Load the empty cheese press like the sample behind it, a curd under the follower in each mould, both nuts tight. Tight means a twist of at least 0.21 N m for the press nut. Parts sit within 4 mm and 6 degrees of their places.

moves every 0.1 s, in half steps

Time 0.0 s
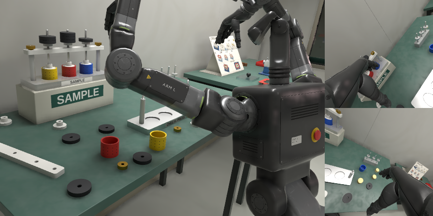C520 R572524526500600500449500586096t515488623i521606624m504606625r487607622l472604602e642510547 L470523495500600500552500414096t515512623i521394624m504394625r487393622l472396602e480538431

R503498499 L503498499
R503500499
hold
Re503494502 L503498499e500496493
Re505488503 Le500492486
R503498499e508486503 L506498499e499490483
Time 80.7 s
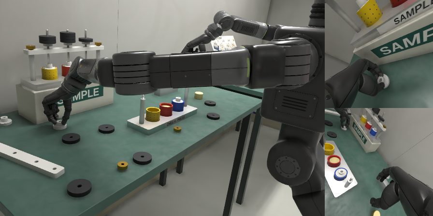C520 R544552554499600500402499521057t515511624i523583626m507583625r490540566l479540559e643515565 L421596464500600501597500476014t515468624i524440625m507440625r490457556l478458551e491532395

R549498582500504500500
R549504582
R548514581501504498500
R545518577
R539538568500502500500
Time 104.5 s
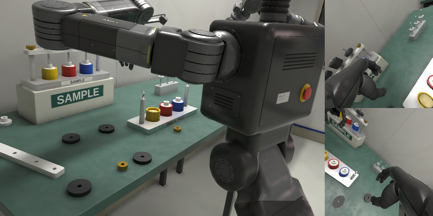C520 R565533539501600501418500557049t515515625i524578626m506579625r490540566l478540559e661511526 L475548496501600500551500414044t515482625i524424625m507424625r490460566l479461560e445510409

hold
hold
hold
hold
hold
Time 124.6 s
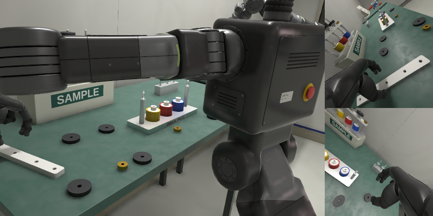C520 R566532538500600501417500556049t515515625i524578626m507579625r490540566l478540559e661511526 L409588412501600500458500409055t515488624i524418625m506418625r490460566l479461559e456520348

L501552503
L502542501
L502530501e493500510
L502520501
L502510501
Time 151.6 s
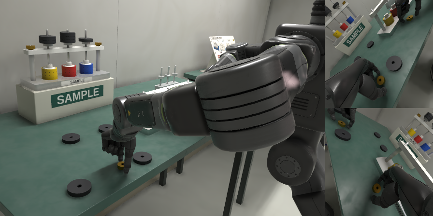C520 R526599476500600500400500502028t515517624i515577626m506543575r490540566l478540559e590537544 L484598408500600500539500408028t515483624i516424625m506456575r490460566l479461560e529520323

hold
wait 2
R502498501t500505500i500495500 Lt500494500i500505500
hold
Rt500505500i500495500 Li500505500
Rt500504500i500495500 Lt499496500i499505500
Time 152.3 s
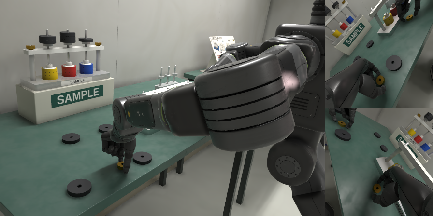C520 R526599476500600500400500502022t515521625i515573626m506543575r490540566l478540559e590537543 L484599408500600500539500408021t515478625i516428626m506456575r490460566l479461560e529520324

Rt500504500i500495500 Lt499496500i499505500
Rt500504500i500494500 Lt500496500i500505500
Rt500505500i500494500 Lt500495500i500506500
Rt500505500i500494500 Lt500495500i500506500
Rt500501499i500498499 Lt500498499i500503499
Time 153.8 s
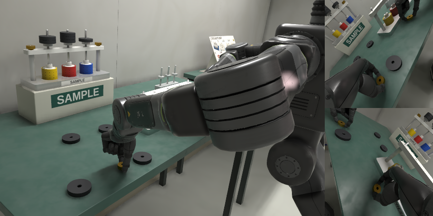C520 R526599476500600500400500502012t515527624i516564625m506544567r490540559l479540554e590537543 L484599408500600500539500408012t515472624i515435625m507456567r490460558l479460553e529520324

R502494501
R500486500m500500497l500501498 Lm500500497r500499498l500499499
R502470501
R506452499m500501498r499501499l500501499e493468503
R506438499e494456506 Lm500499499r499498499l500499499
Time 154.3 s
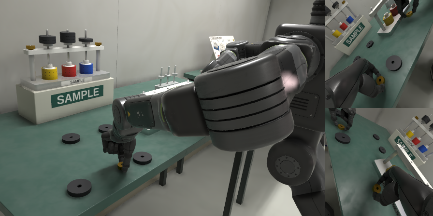C520 R526593475500600500400500502012t515527624i515564625m507544563r490541556l478541551e590533544 L484599408500600500539500408012t515472624i515435625m507456563r490459556l478459551e529520324

R503426499e493452503
R503418499m500501500r500502500e495450504
R506416499e496450502
R507418497e494450501
R506418499e496448500
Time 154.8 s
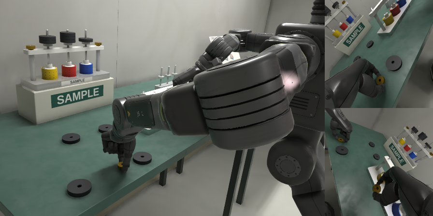C520 R527575475500600500400500502013t515527624i515564625m507545563r490543556l478542551e589520545 L484599408500600500539500408012t515472624i515435625m507455563r490457556l478458551e528520324

R507420504e502450501
R506418516
R508432536500504500500 L502498501
R511450557500512500500
R512470574500516500500
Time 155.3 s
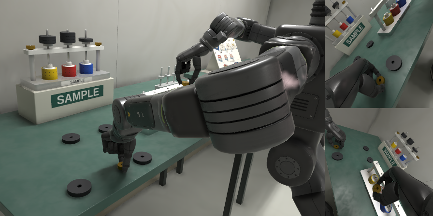C520 R529555481500600500400500506013t515527624i515564625m507545563r490543556l478542551e594510549 L484599408500600500539500408012t515472624i515435625m507455563r490457556l478458551e529521323

R514486581500516500500
R515492584500514500500
R515494584500514500500e561498530
R514494585500514500500
R512494584500514500500
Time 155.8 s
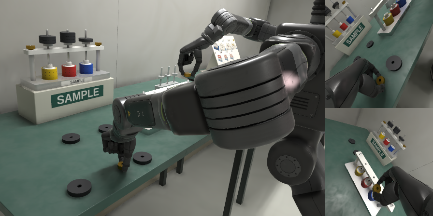C520 R532552503499600500402499519012t515527624i515564625m507545563r490543556l478542551e610510557 L484599408500600500539500408012t515472624i515435625m507455563r490457556l478458551e528520324

R512498584501514498500
R512496584500514500500
R513498582500514500500
R513502580500514500500
R512510570500512500500
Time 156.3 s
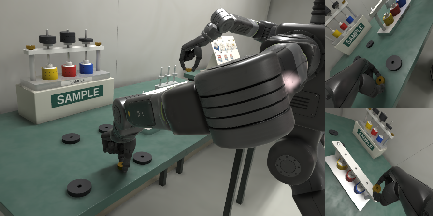C520 R535552522500600500405500530012t515527624i515564625m507545563r490543556l478542551e624512561 L484599408500600500539500408012t515472624i515435625m507455563r490457556l478458551e528520324

R507524555500510500500e533508507
R505532537 Le503504499
R504532519
R504530505
R502518501
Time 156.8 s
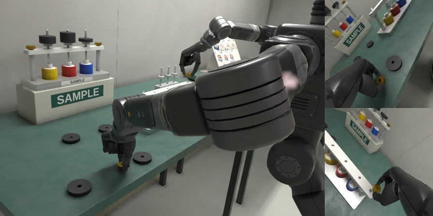C520 R537560533500600500407500535012t515527624i515564625m507545563r490543556l478542551e629516562 L484599408500600500539500408012t515472624i515435625m507455563r490457556l478458551e529520323

R503512499
hold
hold
hold
R502500501502502501500
R504502498
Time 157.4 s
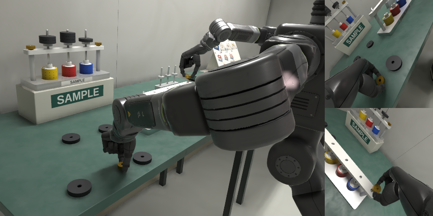C520 R537561532500600500407500536012t515527624i515564625m507545563r490543556l478542551e629517563 L484599408500600500539500408012t515472624i515435625m507455563r490457556l478458551e529520323

R505504496503500499500
R504506498
R503504499
R502504501
R502504501
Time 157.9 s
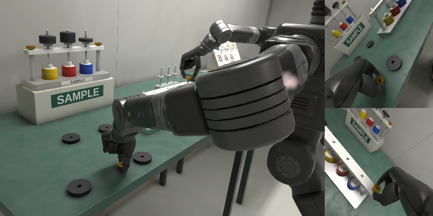C520 R537563532500600502407499536012t515527624i515564625m507545563r490543556l478542551e629517562 L484599408500600500539500408012t515472624i515435625m507455563r490457556l478458551e529520324

R502504501
R502502501
R502502501
R503502502
R502504501
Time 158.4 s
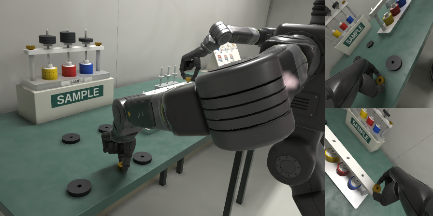C520 R537564532500600502407500536012t515527624i515564625m507545563r490543556l478542551e629518562 L484599408500600500539500408012t515472624i515435625m507455563r490457556l478458551e529520324

R502502501
hold
hold
R502498501499500502500
R501500503497500501500
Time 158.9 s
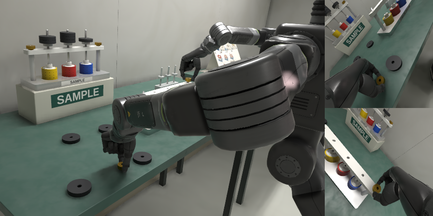C520 R537564531500600501407499536012t515528624i515564625m507545563r490543556l478542551e629518562 L484599408500600500539500408012t515472624i515435625m507455563r490457556l478458551e529520324

R501500503497500501500
R502500501
R502500501
R502502501
hold
R502502501
R502504501
R502498501
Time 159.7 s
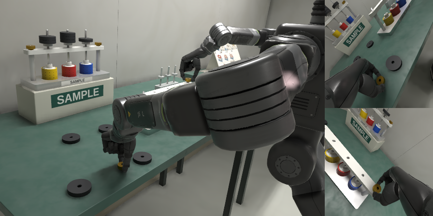C520 R537565532500600500407499536012t515528624i515564625m507545563r490543556l478542551e629519563 L484599408500600500539500408012t515472624i515435625m507455563r490457556l478458551e529520324

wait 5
Rt501510498i501490498
Rt500502499i500498499m500500501r500500501l500500501
Rt500495500i500505500m500500502r500499502l500499502
Rt497496500i503504500m500500503r500499503
Rt492498500i509501500m500500503l501499502
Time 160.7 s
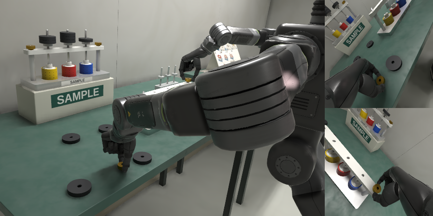C520 R537565531500600500407500536017t514524624i516568625m507545565r490542558l478541553e629519563 L484599408500600500539500408012t515472624i515435625m507455563r490457556l478458551e529520324

Rt486504500i513496500r500500502
Rt486507500i514493500m500500502l501500501
Rt491508500i508492500r500500501l500500501
Rt500509500i501492499m500500502r500500501l500500501
Rt507510500i495490498r500500501l500500501
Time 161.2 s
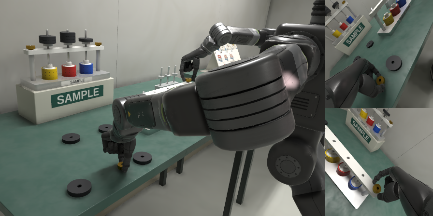C520 R537565531500600500407500536006t498532624i532560625m507545568r490542560l478541554e629519563 L484599408500600500539500408012t515472624i515435625m507455563r490457556l478458551e529520323

Rt508510499i493490497r500500501
Rt509506500i495494498
Ri495494498
R501500503t511505499i495495497r500500501l500500501
Rt511506498i494495497
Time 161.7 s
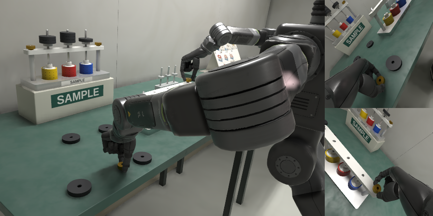C520 R537565531500600500407500536006t502531625i527559625m507545569r490542561l478541555e629519563 L484599408500600500539500408012t515472624i515435625m507455563r490457556l478458551e529520323

Rt512507498i493494497m500500501
Rt512508497i493494497
Rt511509497i493492497
Rt510510497
Ri498491498
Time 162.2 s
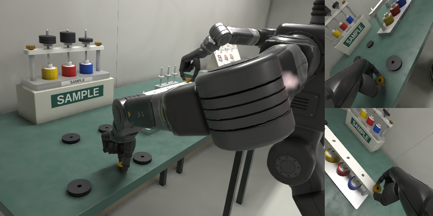C520 R537565532500600500407500536013t513527624i516564625m507545570r490542562l478541556e629519563 L484599408500600500539500408012t515472624i515435625m507455563r490457556l478458551e529520324

Rt503499500i499502500
Rt502496500i499505500
Rt500496500
Rt494498500i505502500
Rt487502500i512498500
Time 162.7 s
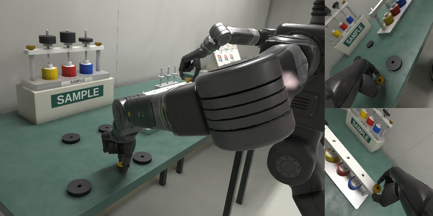C520 R537565532500600500407500536019t515524624i516569625m507545570r490542562l478541556e629519563 L484599408500600500539500408012t515472624i515435625m507455563r490457556l478458551e529520324

Rt484506500i516494500
Rt488509500i512492500
Rt496509499i504492499
Rt504510499i497490498
Rt508510499i494489498
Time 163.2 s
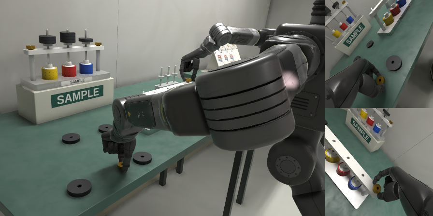C520 R537565532500600500407500536004t499533624i531558625m507545570r490542562l478541556e629519563 L484599408500600500539500408012t515472624i515435625m507455563r490457556l478458551e529520324

Rt509507500i495493498
Rt509506500i495494498
Rt510506499i495495497
Rt511506499i494495498
Rt512506498i493495497
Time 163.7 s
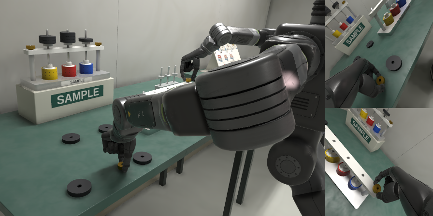C520 R537565532500600500407500536007t503531624i527560625m507545570r490542562l478541556e629519563 L484599408500600500539500408012t515472624i515435625m507455563r490457556l478458551e529520324

Rt512507498i493494497
Rt512508497i493493497
Rt510510497i494492497
Rt509510497
Rt504500500i498501500
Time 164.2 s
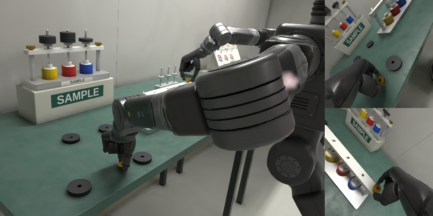C520 R537565532500600500407500536013t514527624i516564625m507545570r490542562l478541556e629519563 L484599408500600500539500408012t515472624i515435625m507455563r490457556l478458551e529520324

Rt503497500i499504501
Rt501496500i499504500
Rt497497500i502503500
Rt490500500i509500500
Rt484505500i514496500
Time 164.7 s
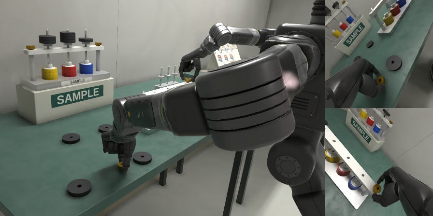C520 R537565531500600500407500536019t512523625i518569625m507545570r490542562l478541556e629519563 L484599408500600500539500408012t515472624i515435625m507455563r490457556l478458551e529520323

Rt484508500i514492500
Rt492509499i508492499
Rt501510499i500491498
Rt508510499i495490498
Rt509509499i494490498
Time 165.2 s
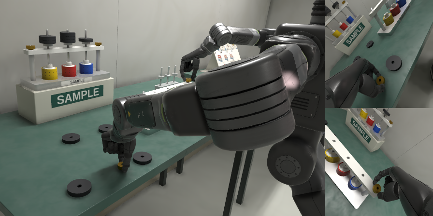C520 R537565532500600500407500536003t499534624i530558624m507545570r490542562l478541556e629519563 L484599408500600500539500408012t515472624i515435625m507455563r490457556l478458551e529520324

Rt509506500i495494498
Rt510505500i495494498
Rt510505499i494495497
Rt511506498i493495497
Rt512506498i493494497
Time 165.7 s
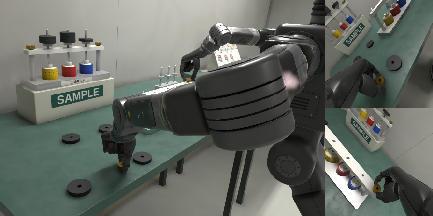C520 R537565532500600500407500536008t504531624i525561625m507545570r490542562l478541556e629519563 L484599408500600500539500408012t515472624i515435625m507455563r490457556l478458551e529520324

Rt512507498i493493497
Rt511509497i494492497
Rt510510497
Ri499491498
Rt503498500i499502500
